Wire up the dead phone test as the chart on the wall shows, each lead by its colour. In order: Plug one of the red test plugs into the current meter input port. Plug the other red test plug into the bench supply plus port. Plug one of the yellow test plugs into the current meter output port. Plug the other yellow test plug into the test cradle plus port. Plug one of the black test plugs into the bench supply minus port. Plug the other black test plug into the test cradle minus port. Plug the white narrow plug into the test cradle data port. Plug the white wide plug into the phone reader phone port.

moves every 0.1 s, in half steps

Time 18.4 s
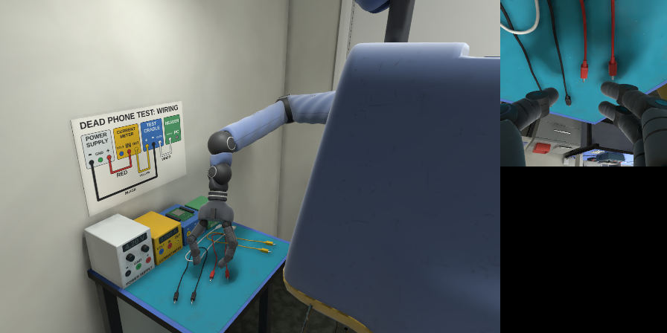C520 R477650448494586450599500488053t500456677i515531678m485531678e545557576

Rt500512500i500495500m500495500
Rt500513500i500495500m500495500
Rt500513500i500497500m500497500
Rt500505499i500495499m500495499
Rt500502500i500498500m500498500
Rt500506498i500497499m500497499
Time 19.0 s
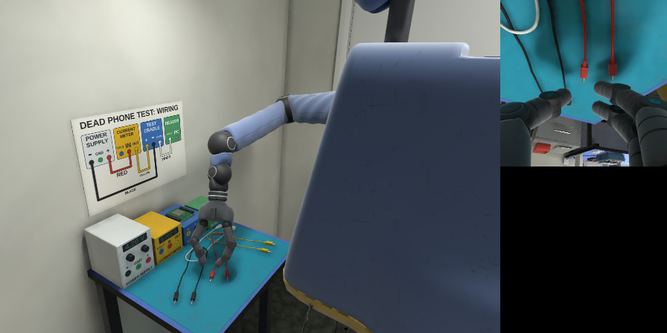C520 R477649448494586450599500488029t500471677i515523678m485523678e546557576

Rt500515495i500491497m500491497
Rt500503500i500498500m500498500
Rt500505499i500495499m500495499
Rt500494503i500506502m500506502
hold
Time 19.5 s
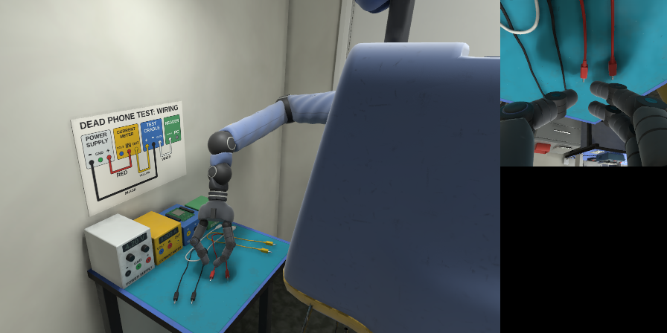C520 R477649448494586450599500488016t500480675i515518677m485518677e546557576

R501500498
Re504496500
hold
Re504494500
R502500496e507496499
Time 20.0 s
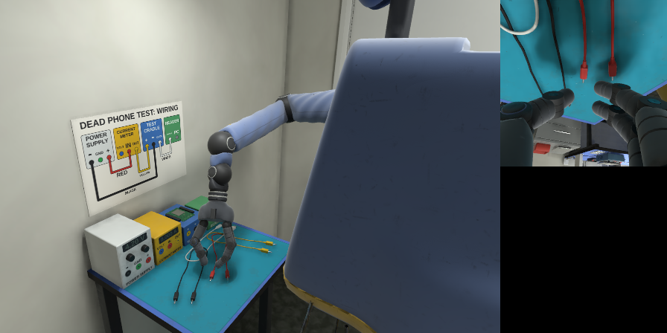C520 R477650448494586450599499488025t500476677i515523678m485523678e545556576

Re507492499
Re505490498
Re505490498
Re508488497
Re508488497
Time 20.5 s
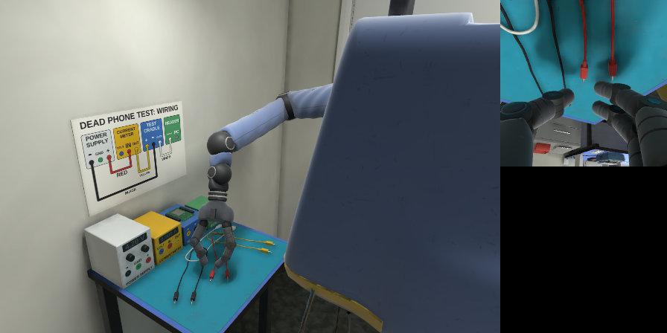C520 R477650447494586450599499488026t500476677i515523678m485523678e546553575

Re508486497
Re506488496
Re508488497
Re508488497
Re506486496
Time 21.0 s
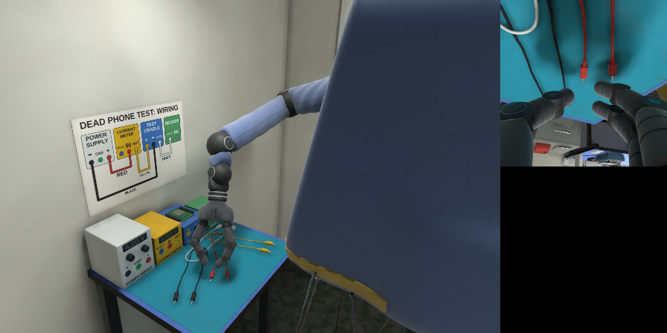C520 R477650447494586450599499488026t500476677i515523678m485523678e546550574

Re506486496
Re506486496
Re506486496
Re506486496
Re507486494
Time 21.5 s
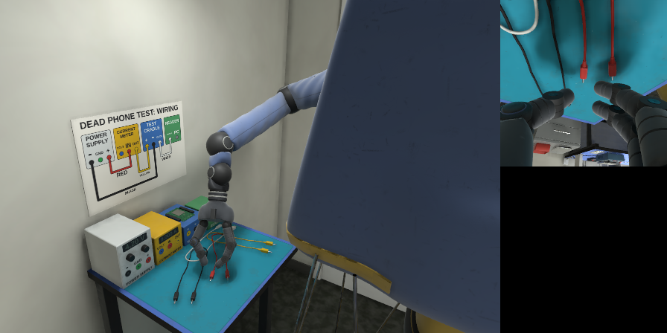C520 R477650447495586450599499488026t500476677i515523678m485523678e547546572

Re507484494
Re507482494
Re507482494
Re505482494
R501498498e504486495
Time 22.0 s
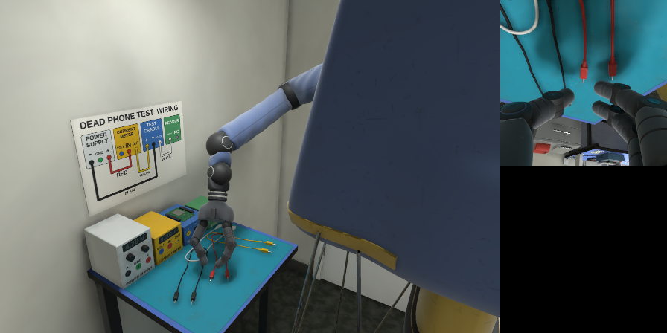C520 R477650448494586450599499488026t500476677i515523678m485523678e547541570

Re505490498
Re505494498
hold
hold
hold
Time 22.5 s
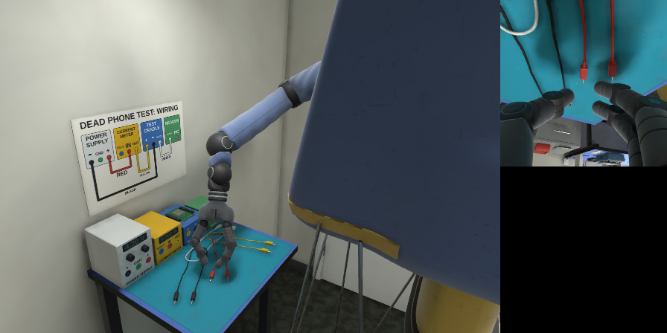C520 R477650448494586450599499488026t500476677i515523678m485523678e548540570

hold
Rt500499500
Rt500488504i500511504m500511504
Rt500468506i500530505m500530505
Rt500451504i500551503m500551503
Rt500450497i500550497m500550497
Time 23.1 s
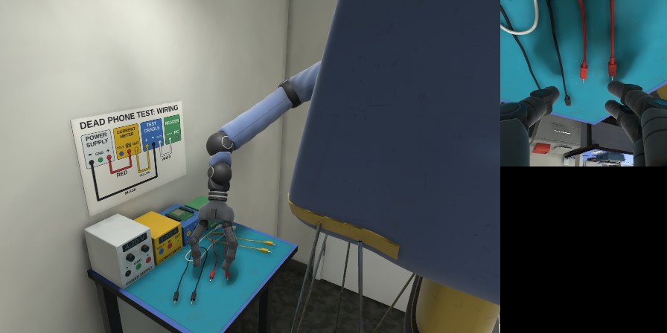C520 R477650448494586450599500488067t500454682i515543683m485543683e548540570

Ri500534495m500534495
Rt500481495i500520495m500520495
Rt500490496
Rt500494498
Rt500504499i500496499m500496499
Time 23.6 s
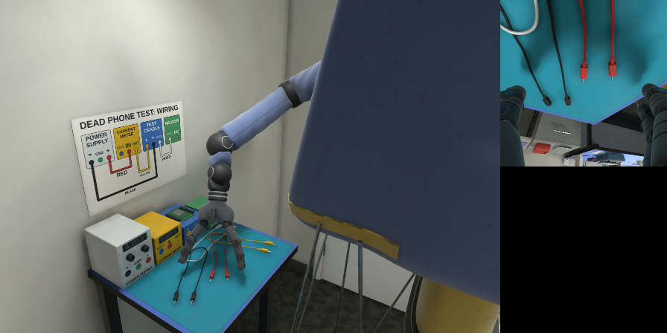C520 R477650448494586450599500488153t500408677i515590678m485590678e548540570

R501498498498502499500t500512500i500488500m500488500
R501498498497504497500t500512500i500489500m500489500
R501500498494506495500t500510500i500489500m500489500
R501500498491506496500t500507500i500489500m500489500
R502500501491508496500t500506500i500490500m500490500
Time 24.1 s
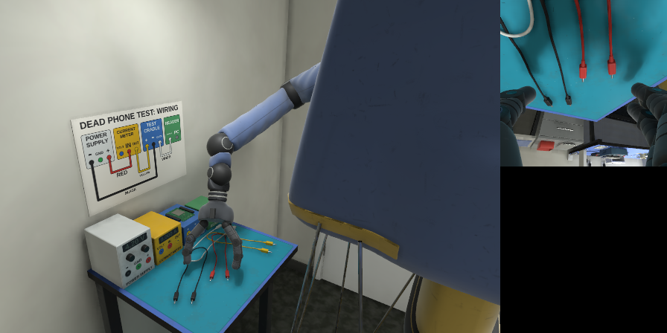C520 R477650448495584446599496484127t500424677i515573679m485573679e550541570

R501500503492508494500t500506500i500490500m500490500
R499500502492508494500t500507500i500489500m500489500
R499500502489508495500t500507500i500489500m500489500
R500500500489508495500t500508500i500489500m500489500
R500502500490510493500t500508500i500489500m500489500
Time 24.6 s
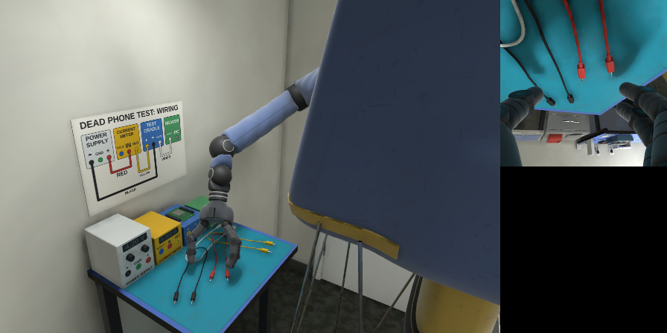C520 R477650448495579439597489478101t500434677i515557678m485557678e555543571

R500502500490510493500t500509500i500489500m500489500
R499502502488510492500t500509500i500488500m500488500
R499502502487510494500t500509500i500488500m500488500
R502502501487510494500t500509500i500488500m500488500
R502502501490508493500t500510500i500487500m500487500
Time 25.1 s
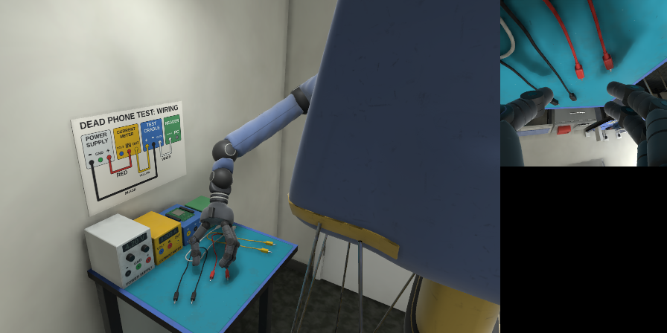C520 R477651449494573432593480470069t500448677i515539679m485539679e561547571

R499502502490508493500t500511499i500487499m500487499
R498500499489510495500t500512499i500487499m500487499
R500500500489510495500t500512500i500489500m500489500
R502502501490508493500t500512500i500495500m500495500
R500502500492508494500t500512500i500496500m500496500
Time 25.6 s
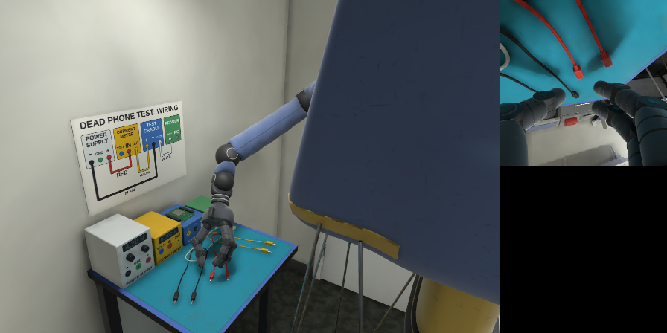C520 R477652450493567426589471465034t500466677i515522678m485522678e566550571

R500502500491508496500t500512500
R501500498491506496500t500503499i500496499m500496499
R503500499493506497500t500511496i500489497m500489497
R503500499495504498500t500503499i500498499m500498499
Rt500511497i500494498m500494498
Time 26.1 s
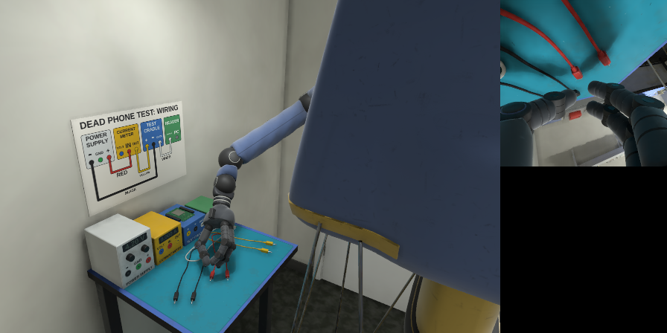C520 R477652450491561422586466463012t500480674i515514676m485514676e569552571

Rt500498503i500506502m500506502
Rt500500501i500501500m500501500
Rt500496503i500505502m500505502
Rt500498501i500503501m500503501
R499502497
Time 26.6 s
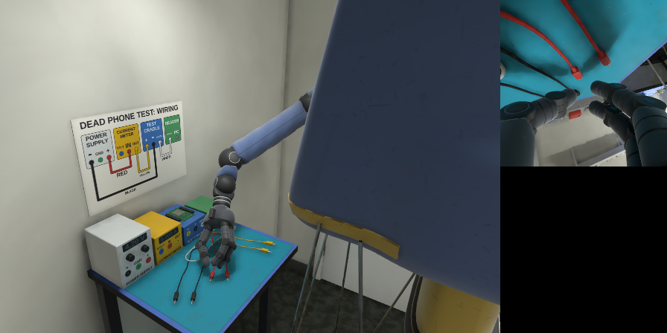C520 R477652450491561421586465463018t500479677i515519678m485519678e569552571

R499506497498500499500
R499510497e499502497
R499510497496500500500
R499512497
R502512496496502500500
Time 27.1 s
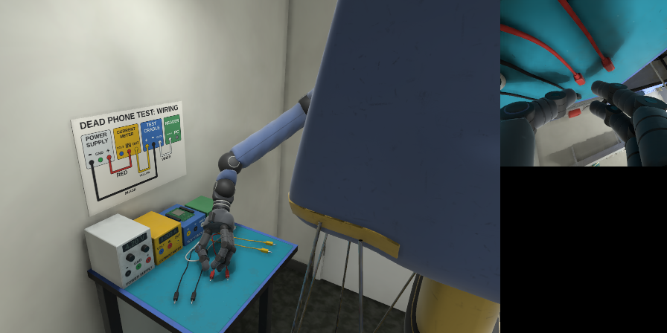C520 R477656450491559420586464464019t500479677i515520678m485520678e569554570

R502510496495502502500
R503510497
R503510499497500501500
R500508500
R500504500
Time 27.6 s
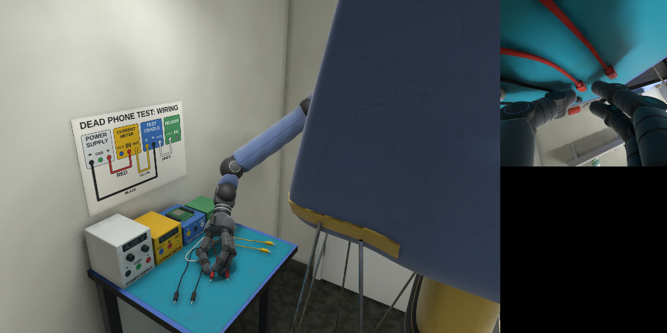C520 R477658450490556418586464465019t500479677i515520678m485520678e570556569

hold
R502498496500500500500
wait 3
R499500497501500503500
R498500499499500506500
R500502500501500507500
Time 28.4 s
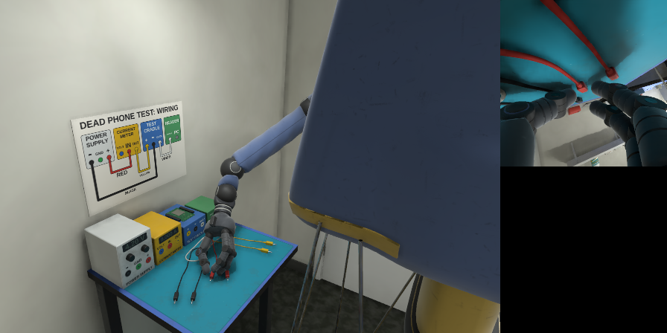C520 R477659450489556418587465465019t500479677i515520678m485520678e571557569

R503502499501500507500
hold
R501500498
hold
Rt500499500
Rt500504500i500496500m500496500
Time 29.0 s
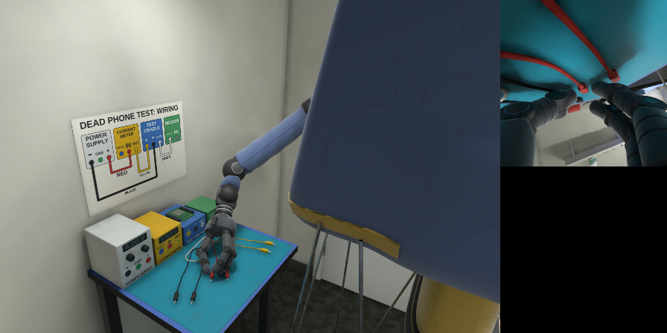C520 R477659450487555418588468465018t500479676i515520678m485519678e572557569

Ri500495500m500495500
Rt500505500i500495500m500495500
Rt500505500i500495500m500495500
Rt500505500i500495500m500495500
Rt500505500i500494500m500495500
